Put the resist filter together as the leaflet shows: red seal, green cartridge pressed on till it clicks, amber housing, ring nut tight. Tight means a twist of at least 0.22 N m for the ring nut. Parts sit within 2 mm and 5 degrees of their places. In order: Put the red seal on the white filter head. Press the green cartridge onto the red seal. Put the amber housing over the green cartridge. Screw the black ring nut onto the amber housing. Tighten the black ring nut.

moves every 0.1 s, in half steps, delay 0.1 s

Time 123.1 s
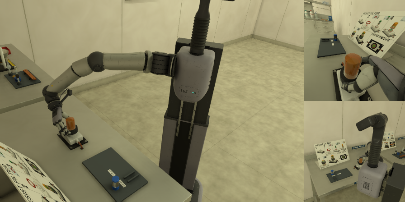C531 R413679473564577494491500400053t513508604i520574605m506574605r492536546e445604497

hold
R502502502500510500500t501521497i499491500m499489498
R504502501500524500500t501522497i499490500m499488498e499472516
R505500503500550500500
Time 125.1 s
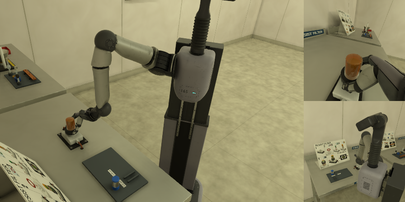C531 R415679475444576468450499586053t511508605i519572606m504573605r492536546e458575482

R505500485500622498500
R503500485500622498500
R501500485498622498500
R499500486498618498500
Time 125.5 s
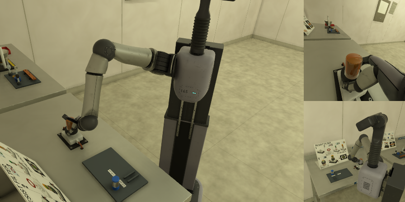C531 R416679474436576512517499598053t512509605i520573606m504574605r492536546e457583478

R498500488498610498500
R496500491498588498500
R498498492498564500500t502521496i498489499
R499498496498536500500
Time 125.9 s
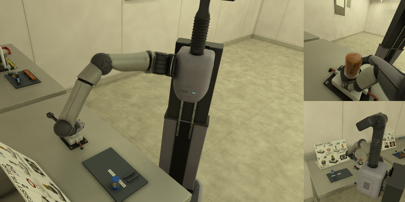C531 R416679473456577547573500569053t514509605i520574606m505574605r492536546e454599475

R501498496
hold
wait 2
R504498497500502500500t500514499i499493500m500491499
R504498497500500502500t500503500i500498500m500498500
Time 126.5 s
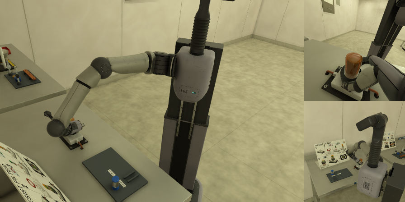C531 R416679473460577550577500563053t514509604i520574605m505574605r492536546e454601475

R504498497501490504500t500499500i500501500m500501500
R506498499501476506500t500498500i500503500m500503500
R509496502502450508500t500497500i499503500m500503500
R510498508503426507500t500494500i500505500m500505500r500500501
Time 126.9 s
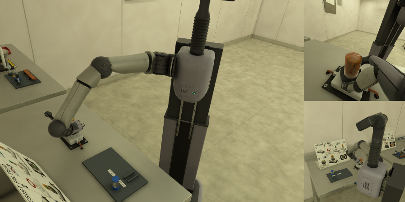C531 R416679473457576548574500567057t514507605i520576605m505576605r492536546e454599475

R511498512503402507500t499492500i500506500m500505500r500499504
R509498515503390507500i500502500m500502500r500498506
R509498515503382506500t499497500i500499500m500499500r500498506
R507498515503382506500r500499505
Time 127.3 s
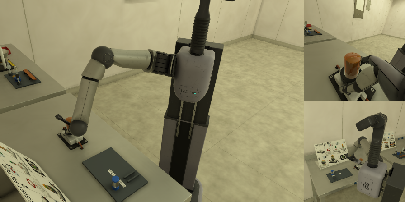C531 R416679474435573521533501595070t513499605i520582605m505581605r492535550e456588476

R503498514503382504500i500499500
R500498512502384500500
R498500513502386498500
R498500511502386498500
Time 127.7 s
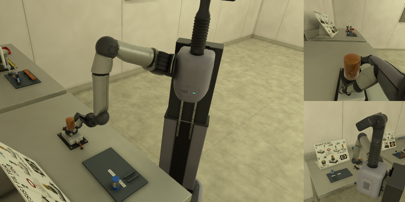C531 R415679475436571470457500590069t513499605i520580605m505580605r492534555e461577476

R495502507500386498500
R494500503500384500500
R492498502498382500500
R492498502498380500500
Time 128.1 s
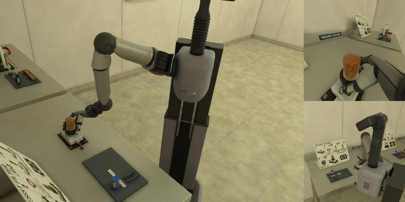C531 R414679475469572438411500545069t513499605i520580605m505580605r492534555e455578485

R490498500498378500500
R490498500500378502500e472544534
R489498498500378502500e474556521
R491498496500378500500
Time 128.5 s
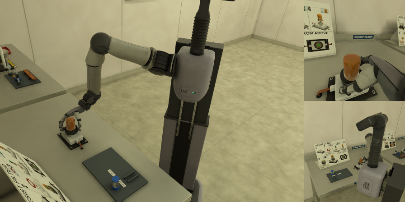C531 R413679474511571430401500485069t513499605i520580605m505580605r492534555e451581492

R495498493502378500500
R497500493502378500500
R498500492502384500500
R499498494500394500500t500501500i500498500m500498501
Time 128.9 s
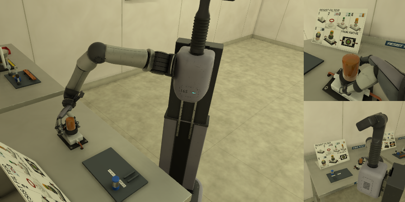C531 R413679472557571459442500418069t513499605i520580605m505580605r492534555e447597494

R501498494500414500500t500504500i500495500m500494501
R501496496500438502500i500495500m500495500
R502498498500464502500t500504500i500495500m500495500
Rt500504500i500495500m500495500
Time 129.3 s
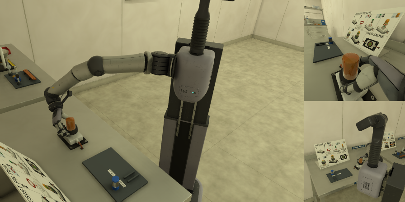C531 R413680472569571489484500401061t513502605i520576605m505575606r492534555e446609495

R502498498500494500500t500504500i500495500m500495500
Rt500499500i500495500m500499500
R502498498500498500500t500504500i500498500m500498499
Rt500512500i500496500m500495499r500501498
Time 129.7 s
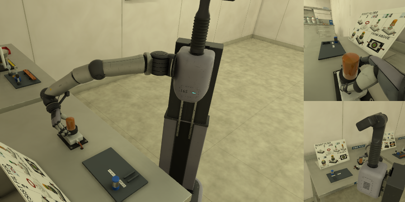C531 R413680472570571495492500400056t513503605i520571605m505572606r492534555e446612495

R502498502500508500500t500519499i500493500m500492499r500500497
R502498502500520500500
R503498504498544500500t500519499i499491500m500491499r500500498
R503498506498568500500i499491499r500500498
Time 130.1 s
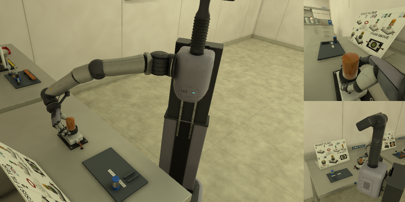C531 R413680472570571492488501401054t513505605i520571605m505571605r492534552e446611495

R506498509500592500500t501519498r500500498
R508498511500608500500r500500498
R510498510500616500500
R512498510500620500500t502519499r500501498
